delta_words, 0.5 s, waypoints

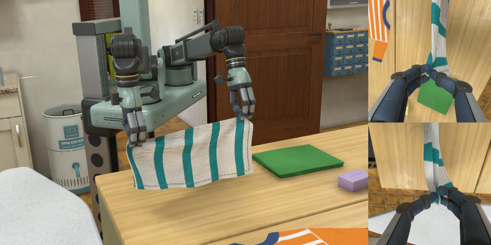R -153 359 1017, 0 100 0, 47 0 -88, 0, tips 0 7 141, 12 24 146, -12 24 146. L 165 359 1184, 10 95 -30, -45 31 84, 0, tips 0 7 143, 12 -6 146, -12 -7 146. Camera 1404, -1 30 95, 100 4 0

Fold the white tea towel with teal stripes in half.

R right 0 tipaway 0t500513491i500486496m500485495 L right 0t500484492i500515493m500516492
